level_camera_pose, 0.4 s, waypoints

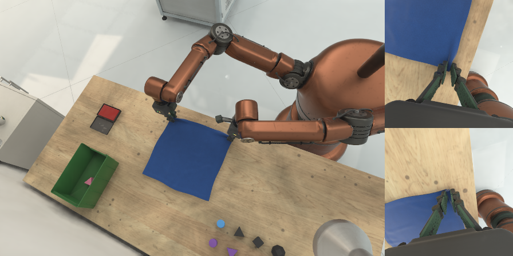R -266 1048 510, 0 100 1, 41 0 91, 12. L 6 1047 395, -21 98 5, 41 5 91, 13. Camera 1972, -15 91 39, 99 16 0
R434762377500600501541500591012 L502762349479598505541505591013

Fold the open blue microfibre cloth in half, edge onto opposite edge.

R433763376500600501541499591012 L501762348479598505541504591012
